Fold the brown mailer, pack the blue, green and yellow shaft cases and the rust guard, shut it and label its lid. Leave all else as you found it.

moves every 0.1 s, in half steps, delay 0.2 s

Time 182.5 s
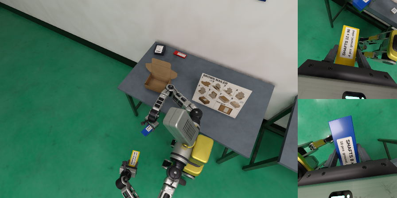C561 R471828360480596482431499572056e516794431 L441816294516574565597500476055e479793206

B509500500
B509500500
B510500499
B510500499
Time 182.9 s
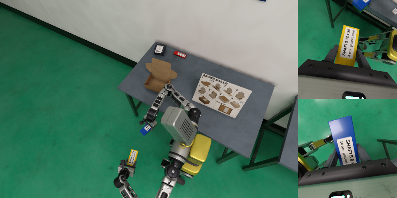C561 R468828362480596482431499572056e513794433 L437816295516574565597500476055e476793207

B510500499
B510500499
B509500500
B508500500
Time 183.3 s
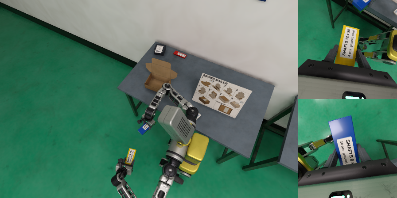C561 R464828364480596482431499572056e509794435 L433816298517574565597500475055e472793209

B507500500
B506500499
B505500499
hold
